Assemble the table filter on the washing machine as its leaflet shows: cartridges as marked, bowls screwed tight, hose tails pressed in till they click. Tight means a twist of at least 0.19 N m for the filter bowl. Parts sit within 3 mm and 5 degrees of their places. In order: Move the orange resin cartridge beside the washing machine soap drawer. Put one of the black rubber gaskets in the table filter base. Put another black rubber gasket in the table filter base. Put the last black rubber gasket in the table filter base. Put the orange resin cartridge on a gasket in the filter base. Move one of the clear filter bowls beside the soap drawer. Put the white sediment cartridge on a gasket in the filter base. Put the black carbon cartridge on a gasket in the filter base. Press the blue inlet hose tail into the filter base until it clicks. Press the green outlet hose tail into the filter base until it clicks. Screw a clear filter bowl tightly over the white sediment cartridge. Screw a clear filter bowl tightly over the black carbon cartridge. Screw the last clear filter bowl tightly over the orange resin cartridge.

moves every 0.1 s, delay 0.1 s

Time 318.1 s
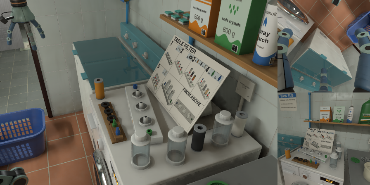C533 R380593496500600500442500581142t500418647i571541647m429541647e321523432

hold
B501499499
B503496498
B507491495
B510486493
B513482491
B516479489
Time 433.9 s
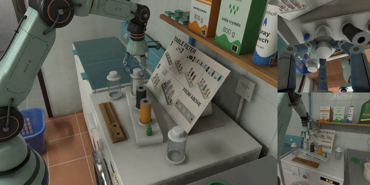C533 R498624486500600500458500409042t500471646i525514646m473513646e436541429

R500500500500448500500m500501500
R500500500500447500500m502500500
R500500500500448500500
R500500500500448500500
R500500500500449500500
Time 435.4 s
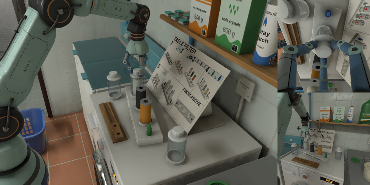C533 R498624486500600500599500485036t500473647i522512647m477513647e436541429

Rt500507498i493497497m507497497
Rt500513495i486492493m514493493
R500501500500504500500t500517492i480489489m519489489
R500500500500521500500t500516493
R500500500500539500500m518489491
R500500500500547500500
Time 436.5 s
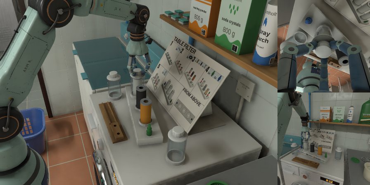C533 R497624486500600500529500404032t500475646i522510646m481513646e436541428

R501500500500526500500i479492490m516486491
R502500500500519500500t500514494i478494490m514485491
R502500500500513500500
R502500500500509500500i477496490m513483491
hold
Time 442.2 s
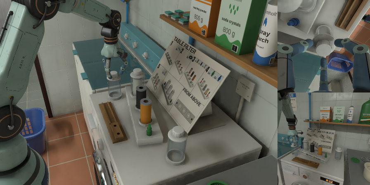C533 R469632497500600500402500478056t500464646i531518646m469518646e425536430

hold
Rt500505500i496498500m504498500
hold
Rt500505500i496498500m504498500
Rt500505500i496498500m504498500
Rt500505500i496498500m504498500
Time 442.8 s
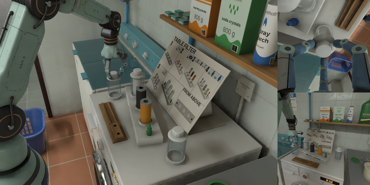C533 R469632497500600500402500478048t500469646i528516646m472516646e425536430

Rt500505500i496498500m504497500
Rt500505500i496498500m504497500
Rt500505500i496498500m504497500
Rt500499500i496498500m504498500
Rt500503499i497498499m503498499
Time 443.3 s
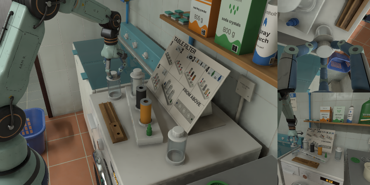C533 R469632497500600500402500478035t500475647i522513647m478513647e425536430

Rt500509496i490494495m510494495
Rt500515494i484490492m517491492
Rt500516493i482489491m518490491
hold
hold
R500481500m517489491
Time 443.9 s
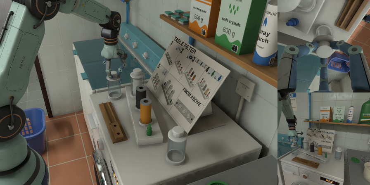C533 R469633497500600500402500478032t500477646i521512646m479512646e425536430

R500462499
R500451496
R501447494
R501448489500499500500
R501451481
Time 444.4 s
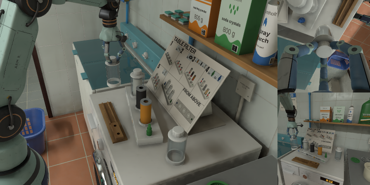C533 R469607494500600501403500477032t500477646i521512646m479512646e421532423

R501461469499499500500
R504475459499498501500
R515485456
R527491459500498500500
R538493467499497500500
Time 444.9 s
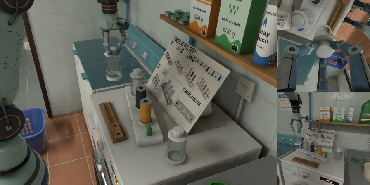C533 R473594476500600501403500475032t500477646i521512646m479512646e416527412

R545494475499497500500
R548497481
R547500483499498499500
R536505488499498499500
R524509492
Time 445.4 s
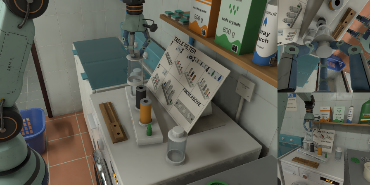C533 R499593462499600500405499470032t500477646i521512646m479512646e426532414

R512507496500499499500
R503502499
hold
hold
hold
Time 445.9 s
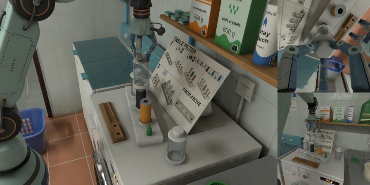C533 R502594461500600500405500469032t500477646i521512646m479512646e428533415

hold
R500512500
R500525500
R500530500m517488491
R500532500
R499531500
